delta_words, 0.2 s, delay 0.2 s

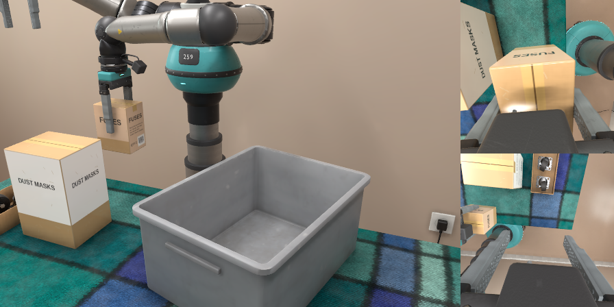R -505 77 1042, 0 100 0, -92 0 39, 80. L -285 324 1009, 0 100 0, 40 0 92, 70. Camera 1284, 0 38 93, 100 1 0

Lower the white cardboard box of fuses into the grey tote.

R right 0 L right 35 up 58 near 24 ccw 9 close 10
